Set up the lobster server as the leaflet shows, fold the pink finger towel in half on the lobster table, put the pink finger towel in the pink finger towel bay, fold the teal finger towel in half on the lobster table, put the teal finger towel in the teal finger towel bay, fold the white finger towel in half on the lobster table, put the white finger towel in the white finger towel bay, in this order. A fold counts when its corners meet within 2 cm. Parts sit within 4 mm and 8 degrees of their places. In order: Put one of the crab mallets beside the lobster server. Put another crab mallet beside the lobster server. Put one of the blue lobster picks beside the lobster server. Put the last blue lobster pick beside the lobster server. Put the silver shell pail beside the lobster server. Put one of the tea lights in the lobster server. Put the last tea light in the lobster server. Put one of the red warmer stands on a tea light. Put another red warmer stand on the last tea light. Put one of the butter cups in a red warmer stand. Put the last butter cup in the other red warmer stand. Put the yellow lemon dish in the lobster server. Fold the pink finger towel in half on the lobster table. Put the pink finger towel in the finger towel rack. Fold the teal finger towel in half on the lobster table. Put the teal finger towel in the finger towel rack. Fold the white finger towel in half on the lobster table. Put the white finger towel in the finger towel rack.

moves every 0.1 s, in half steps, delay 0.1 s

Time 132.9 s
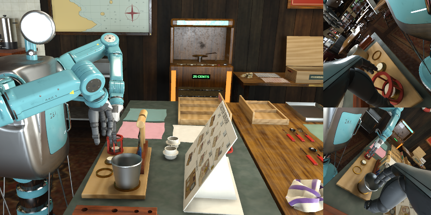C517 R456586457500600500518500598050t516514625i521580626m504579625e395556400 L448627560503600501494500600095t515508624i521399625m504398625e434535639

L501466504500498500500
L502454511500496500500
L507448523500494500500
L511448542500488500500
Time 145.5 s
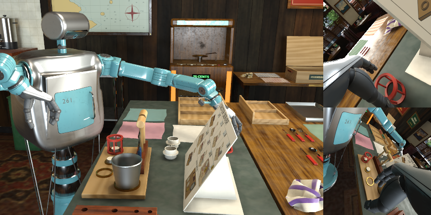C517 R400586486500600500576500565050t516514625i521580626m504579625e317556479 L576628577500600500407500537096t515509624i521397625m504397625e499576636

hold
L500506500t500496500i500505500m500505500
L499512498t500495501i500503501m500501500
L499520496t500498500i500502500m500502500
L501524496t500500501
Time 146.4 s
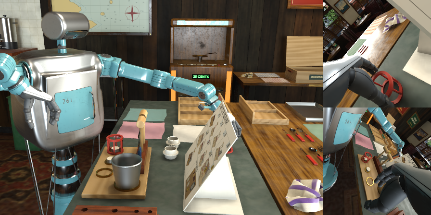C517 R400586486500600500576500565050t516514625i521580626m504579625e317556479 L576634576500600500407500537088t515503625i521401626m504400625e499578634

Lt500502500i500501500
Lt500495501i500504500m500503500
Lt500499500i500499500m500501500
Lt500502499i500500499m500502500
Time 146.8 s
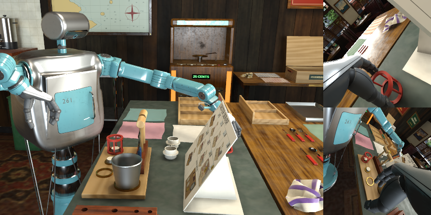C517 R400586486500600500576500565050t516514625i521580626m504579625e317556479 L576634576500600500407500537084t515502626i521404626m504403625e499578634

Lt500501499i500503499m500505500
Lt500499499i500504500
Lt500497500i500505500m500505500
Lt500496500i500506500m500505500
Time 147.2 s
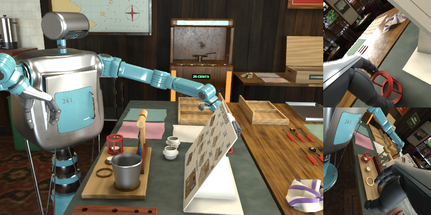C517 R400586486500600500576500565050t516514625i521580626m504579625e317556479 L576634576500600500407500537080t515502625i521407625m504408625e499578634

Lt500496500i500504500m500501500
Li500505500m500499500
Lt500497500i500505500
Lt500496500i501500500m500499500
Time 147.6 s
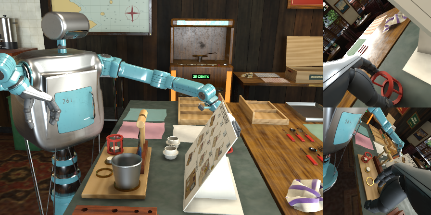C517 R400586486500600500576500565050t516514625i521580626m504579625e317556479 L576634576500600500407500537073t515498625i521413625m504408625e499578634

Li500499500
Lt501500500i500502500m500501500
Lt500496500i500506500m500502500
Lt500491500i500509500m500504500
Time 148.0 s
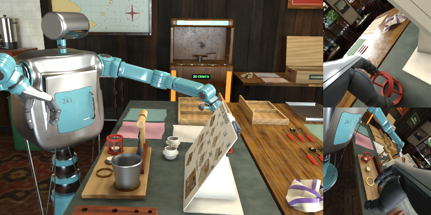C517 R400586486500600500576500565050t516514625i521580626m504579625e317556479 L576634576500600500407500537071t515496625i521413625m504409625e499578634

Lt500489500i500509500m500504500
Lt500488500i499510500m500504500
Li499511500m500504500
Lt501488500
L500500500
hold
L500498500
L498482505
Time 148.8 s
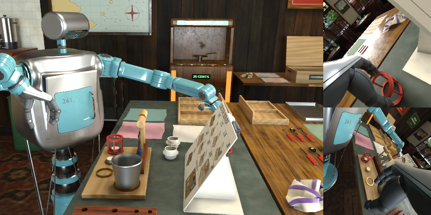C517 R400586486500600500576500565050t516514625i521580626m504579625e317556479 L576634576500600500407500537068t515495625i521414625m504412625e499578634

L493460511e506478530
L486436520
L475422526502504499500
L461420522500510500500
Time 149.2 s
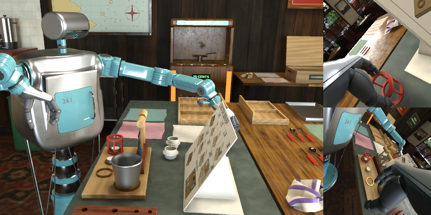C517 R400586486500600500576500565050t516514625i521580626m504579625e317556479 L573624579500600500407500537068t515495625i521414625m504412625e500573643

L450424515501516502500
L440430511501520502500
L432434507500524500500
L427436504501526502500
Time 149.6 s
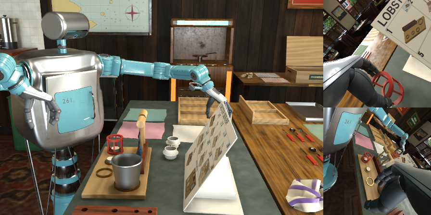C517 R400587486500600500576500565050t516514625i521580626m504579625e317556479 L562609582501600500412501548068t515495625i521414625m504412625e499569656

L427436504501526502500
L429436502501526502500
L429438502501526502500e492472532
L427442496501528502500e493478524
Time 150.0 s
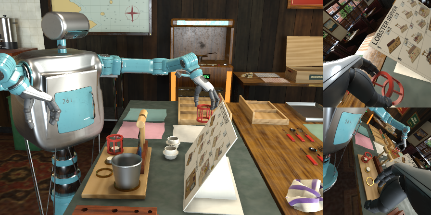C517 R400587486500600500576500565050t516514625i521580626m504579625e317556479 L547596583501600500423500564068t515495625i521414625m504412625e498564664

L425446491501532502500e494482519
L426452484501534502500
L430456476501536502500
L433464466499536503500
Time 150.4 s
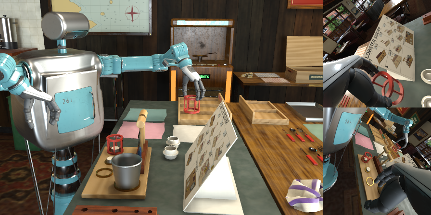C517 R400587486500600500576500565050t516514625i521580626m504579625e317556479 L531585581501600501439500580068t515495625i521414625m504412625e497561665

L436474463498536501500
L439480460500536500500
L441482459501536502500
L442480457501534502500
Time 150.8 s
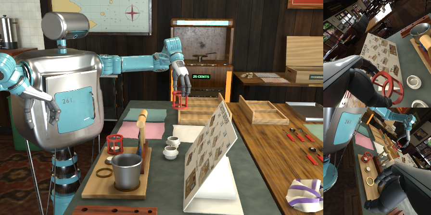C517 R400586486500600500576500565050t516514625i521580626m504579625e317556479 L518580573501600500463500593068t515495625i521414625m504412625e499560660

L442480457500534500500
L440482457500536500500
L437484459500536500500
L434486458499534503500
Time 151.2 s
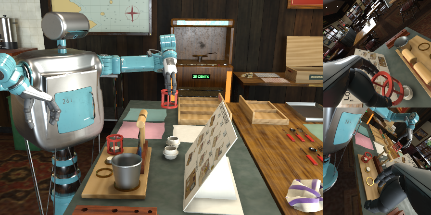C517 R400586486500600500576501565050t516514625i521580626m504579625e317556479 L505576564501600501488500599068t515495625i521414625m504412625e501559651

L432488456499534503500e504492452
L427490456500534500500e503490448
L422492453500534500500e501492442
L420494454500534500500e498496441
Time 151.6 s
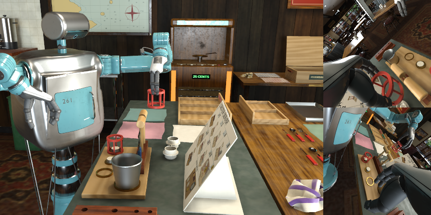C517 R400587486500600500576501565050t516514625i521580626m504579625e317556479 L490573555501600500513500599068t515495625i521414625m504412625e501558640

L419496457501532502500e496496440
L419498457501532502500e493498439
L417500457500532500500e490498436
L417500457498532501500e487500433
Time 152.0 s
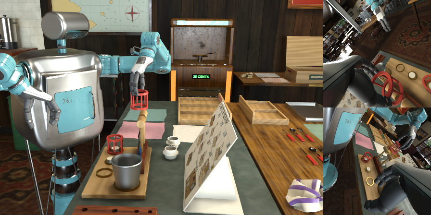C517 R400586486500600500576501565050t516514625i521580626m504579625e317556479 L473573545500600501537499593068t515495625i521414625m504412625e500557626

L418502459498530501500e484498436
L420512460500528500500
L425528463500528500500
L441556472501522502500
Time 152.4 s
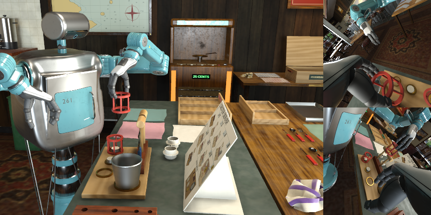C517 R400586486500600500576501565050t516514625i521580626m504579625e317556479 L455575536501600500556499583068t515495625i521414625m504412625e496558612

L462574482499514503500
L480586492
L491590499
L498594501500502500500
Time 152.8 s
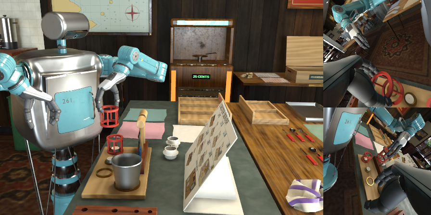C517 R400586486500600500576500565050t516514625i521580626m504579625e317556479 L448591533500600500564500577068t515495625i521414625m504412625e495568611

L500592500e500546517
L498588501e499540515
L499580503
L499568503
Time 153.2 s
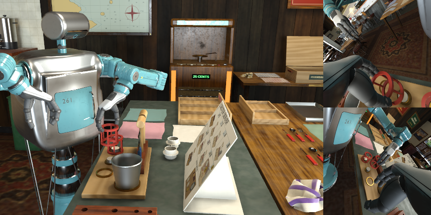C517 R400587486500600500576500565050t516514625i521580626m504579625e317556479 L447610533500600500564500577068t515495625i521414625m504412625e494578614

L499552503
L498538501
L498530501
L500526500
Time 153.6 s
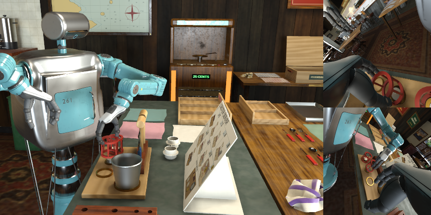C517 R400586486500600500576500565050t516514625i521580626m504579625e317556479 L447621533500600500564500577068t515495625i521414625m504412625e493583615

L500520500
L500516500
L498514501
L498510501
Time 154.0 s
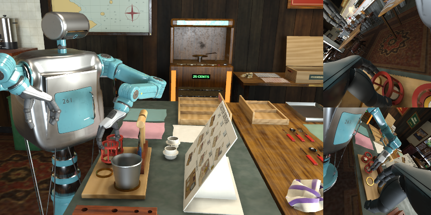C517 R400586486500600500576500565050t516514625i521580626m504579625e317556479 L447625533500600500564500577068t515495625i521414625m504412625e493585615

L500506500
hold
hold
L500500500
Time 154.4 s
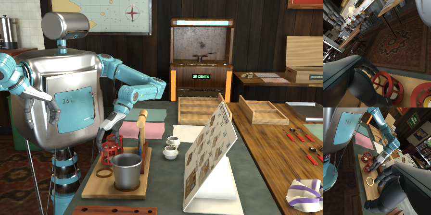C517 R400586486500600500576500565050t516514625i521580626m504579625e317556479 L447627533500600500564500577068t515495625i521414625m504412625e492586616

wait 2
L501500502499498498500
L501500504499496498500
L501498504497496499500
L501498504497496499500
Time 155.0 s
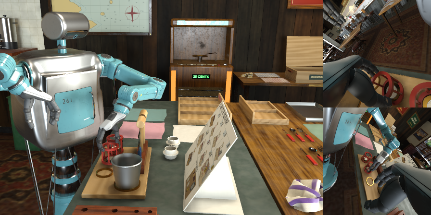C517 R400586486500600500576500565050t516514625i521580626m504579625e317556479 L447627534501600499563500578068t515495625i521414625m504412625e493586617

L503498503499496496500
L501500502499496498500
hold
L501500502
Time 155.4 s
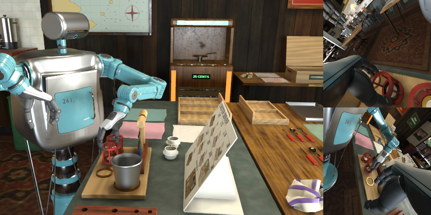C517 R400586486500600500576500565050t516514625i521580626m504579625e317556479 L447627534502600499561500580068t515495625i521414625m504412625e493586617

hold
L500502500
L500504500
L500504500
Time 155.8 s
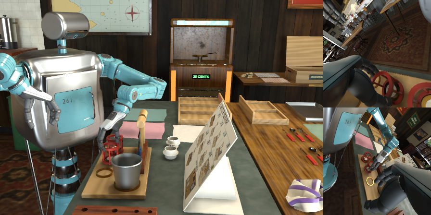C517 R400586486500600500576500565050t516514625i521580626m504579625e317556479 L447627535502600499561500580068t515495625i521414625m504412625e493586618

L500504500
L500504500
hold
L500502500
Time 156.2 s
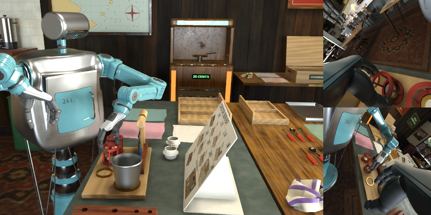C517 R400586486500600500576500565050t516514625i521580626m504579625e317556479 L448628535502600499561500580068t515495625i521414625m504412625e493587618

L500504500
hold
L500502500
L500504500
hold
L500500500
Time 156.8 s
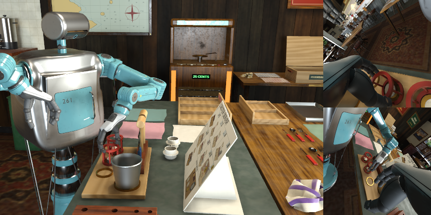C517 R400586486500600500576500565050t516514625i521580626m504579625e317556479 L448629535502600499561500580070t515497624i521413625m504412625e493587618

hold
hold
L500500500
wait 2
Lt500492500i500506500m500502500
Lt500498500i500501500m500501500
Lt500501500i500499500m500499500
Lt500501500i500499500m500498500
Lt500502500i500498500m500497500
Lt500502500i500497500m500497500
Lt500507500i500491500m500493500
Lt500510500i500488500m500490500
Li500491500
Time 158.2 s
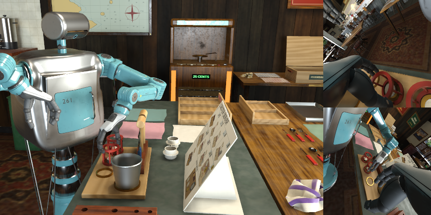C517 R400586486500600500576500565050t516514625i521580626m504579625e317556479 L448629535502600499561500580086t515504625i521403626m504403626e493587618

hold
hold
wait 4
L500496500
L500492500
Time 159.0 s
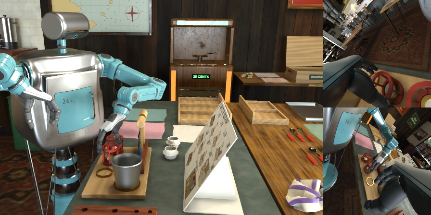C517 R400586486500600500576500565050t516514625i521580626m504579625e317556479 L448628535502600499561500580094t515508624i522399626m504399625e493587618

L499486498
L499482498
L500476500
L500470500
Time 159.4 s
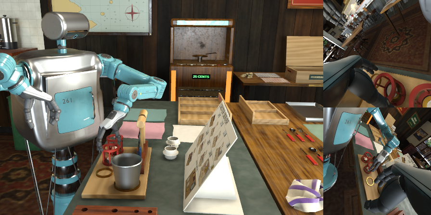C517 R400586486500600500576500565050t516514625i521580626m504579625e317556479 L447625534502600499561500580094t515508624i522399626m504399625e493585617

L500460500
L500460500
L500476500
hold
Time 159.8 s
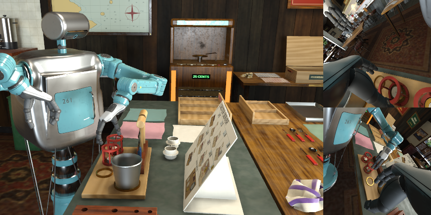C517 R400586486500600500576500565050t516514625i521580626m504579625e317556479 L447618534502600499561500580094t515508624i522399626m504399625e494581616

hold
L515472518500494500500t500499500i500501500m501501500
L530442536500490500500t500495500i500505500m501505500
L537428544500488500500
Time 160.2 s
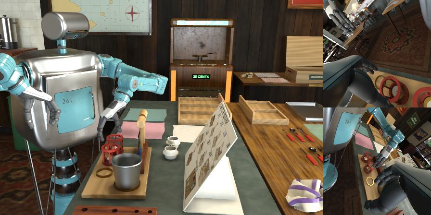C517 R400587486500600500576500565050t516514625i521580626m504579625e317556479 L451612538502600498558500582090t515506624i521401626m504401625e496579620

L534430543501488502500t500496500i500504500m500505500
L534430541503488501500i499500500m500501500
L536434542503488501500t500493501i500503500m500502500
L542440547501486502500t500498500i499500500m500501500
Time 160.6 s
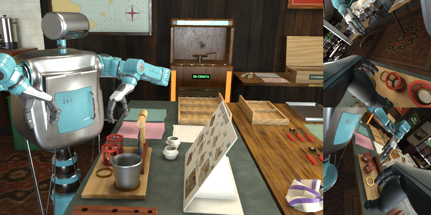C517 R400587486500600500576500565050t516514625i521580626m504579625e317556479 L458597547501600499550500587082t515501625i521405626m504405625e500571629

L548448551501486502500t500495501i500503501m500502500e510468558
L557464554503484501500t500501500i500499500m500501500e506474566
L564480554502482499500t500502500m499500500
L568490554500480500500i500499499m500499500
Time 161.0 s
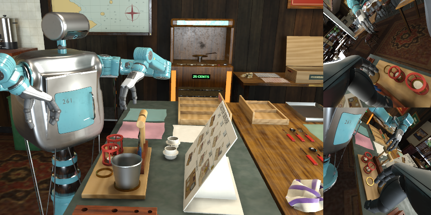C517 R400586486500600500576500565050t516514625i521580626m504579625e317556479 L470589558501600500539500592078t515499625i521406626m504406625e501566643

L570494554500480500500
L572496553500480500500
L572496553502480499500
L569494552502480499500
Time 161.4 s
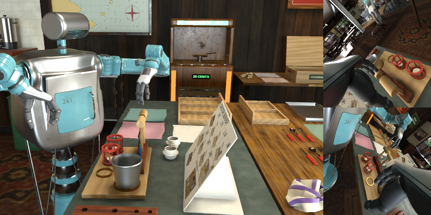C517 R400586486500600500576500565050t516514625i521580626m504579625e317556479 L485587570501600499525500597080t515501625i521405625m504405625e499566659

L569496552500480500500
L571506551500480500500
L570518547500480500500
L559542536502480499500
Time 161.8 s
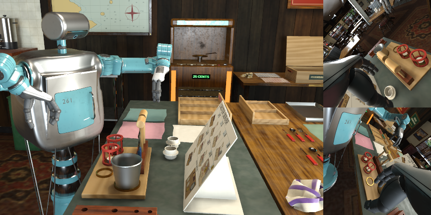C517 R400586486500600500576500565050t516514625i521580626m504579625e317556479 L500589581500600499510501599080t515501625i521405625m504405625e495566671

L547562524502482499500e483504536
L537576515500484500500
L532582508500486500500
L528586507500488500500
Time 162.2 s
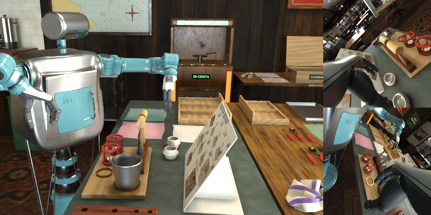C517 R400586486500600500576500565050t516514625i521580626m504579625e317556479 L509604584500600500498500600080t515501625i521405625m504405625e492568676

L527584505499488498500
L521582505499490498500
L516576503499494498500
L510564503500496500500
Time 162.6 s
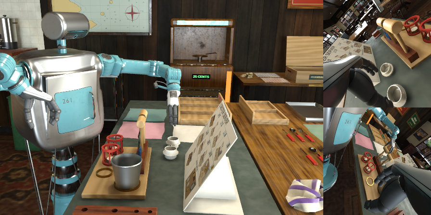C517 R400586486500600500576500565050t516514625i521580626m504579625e317556479 L513621585501600500491500600080t515501625i521405625m504405625e491572678

L504550501
L500536500
L500528500
L500520500
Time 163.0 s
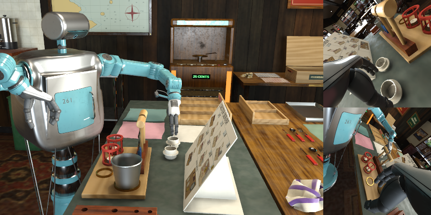C517 R400586486500600500576500565050t516514625i521580626m504579625e317556479 L514630586500600500490500600080t515501625i521405625m504405625e490575677

L500516500
L500512500
L500510500
hold
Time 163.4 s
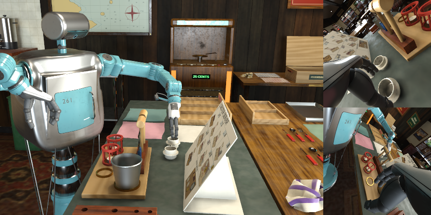C517 R400586486500600500576500565050t516514625i521580626m504579625e317556479 L514633586501600500490500600080t515501625i521405625m504405625e490576677

hold
hold
L500504500
L500510500
L501518502
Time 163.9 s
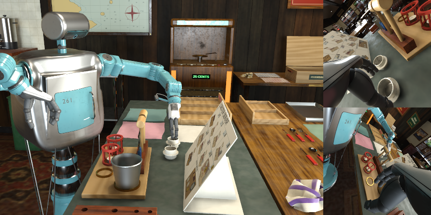C517 R400586486500600500576500565050t516514625i521580626m504579625e317556479 L514633586501600500490500600080t515501625i521405625m504405625e490576677

L501524502
L501526502
L501526502
L501520502
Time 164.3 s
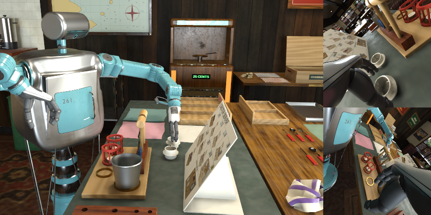C517 R400586486500600500576500565050t516514625i521580626m504579625e317556479 L514638586500600500490500600080t515501625i521405625m504405625e490578677

L500514500
hold
hold
hold
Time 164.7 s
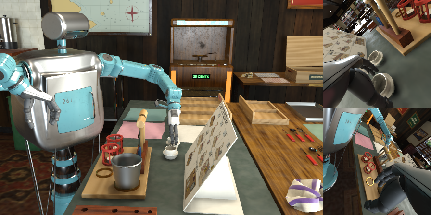C517 R400586486500600500576500565050t516514625i521580626m504579625e317556479 L514641586500600500490500600080t515501625i521405625m504405625e490579676

Lt500498499i500505500m500505500
hold
Lt500497500i500505500m500505500
Lt500495500i500505500m500505500
Lt500495500i500505500m500505500
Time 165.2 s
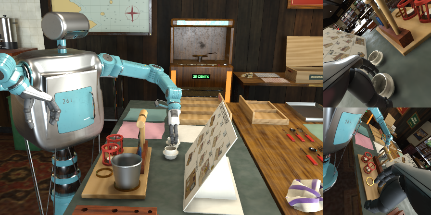C517 R400586486500600500576500565050t516514625i521580626m504579625e317556479 L514641586501600500490500600072t515498624i521411625m504411625e490579676

Lt500496500i500505500m500505500
Lt500495500i500505500m500505500
Lt500495500i500505500m500505500
Li500505500m500505500
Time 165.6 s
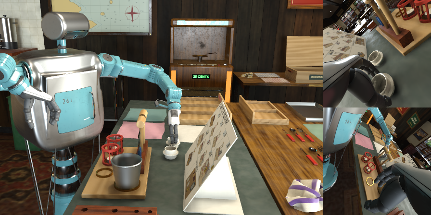C517 R400586486500600500576500565050t516514625i521580626m504579625e317556479 L514641586501600500490500600060t515492624i521417625m504417626e490579676

Lt500496500i500505500m500505500
Lt500496500i500505500m500505500
Lt500496500i500505500m500505500
Lt500501500i500501500m499500500
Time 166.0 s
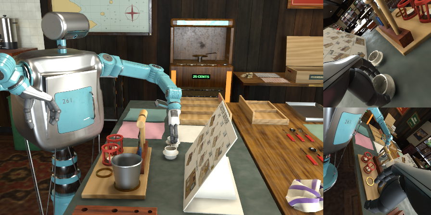C517 R400586486500600500576500565050t516514625i521580626m504579625e317556479 L514641586501600500490500600051t515488624i521423625m505422626e490579676

Lt500496500i500502500m500501499
L500502500t501490499i500504499m500502499
Lt501487499i500507499m500504499
hold
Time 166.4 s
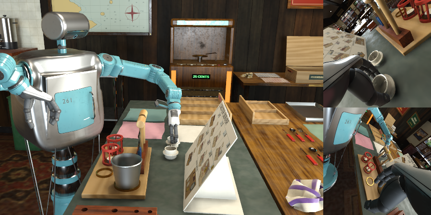C517 R400586486500600500576500565050t516514625i521580626m504579625e317556479 L514641586501600500490500600048t515486624i521424625m504423625e490579676

Lt501488499i500508499m500506499
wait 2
L500496500
L500492500
L502486499
L502480499
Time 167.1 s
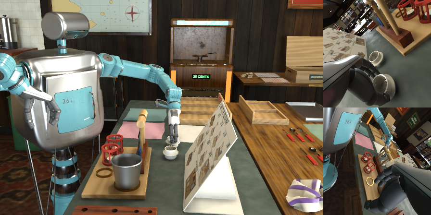C517 R400586486500600500576500565050t516514625i521580626m504579625e317556479 L514640586500600500490500600048t515487624i521424625m504424625e490578676

L500472500
L500462500
L498448501
L496434501
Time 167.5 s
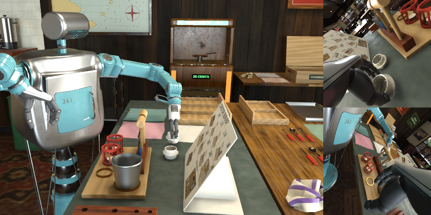C517 R400586486500600500576500565050t516514625i521580626m504579625e317556479 L514632586501600500490500600048t515487624i521424625m504424625e490576677

L494422502500504500500t500487498e502472506
L492414503500508500500e503470503
L487412505500512500500
L481414507500514500500
